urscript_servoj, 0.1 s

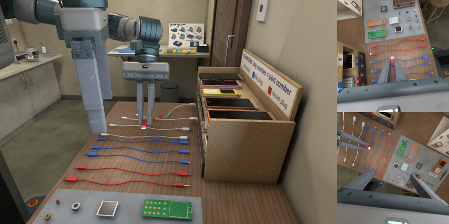R joints -37 124 33 126 -73 67 -127, 465 -355 253, 0 0 -100, 0 -100 0, 128. L joints 76 4 -84 86 86 -71 -26, 551 -195 127, -11 -41 -91, -97 26 0, 15. Torso joints 755. Camera 524 -717 416, 16 88 -45, 98 -18 0
servoj([-0.6492, 2.1654, 0.5673, 2.2059, -1.2787, 1.1683, -2.2180]) # right
rq_move(0) # right
servoj([1.3227, 0.0722, -1.4600, 1.4974, 1.5013, -1.2463, -0.4560]) # left
rq_move(225) # left
set_torso([0.755])

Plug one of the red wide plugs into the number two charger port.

servoj([1.3830, 0.0508, -1.4205, 1.5204, 1.5303, -1.2918, -0.3777]) # left
rq_move(255) # left
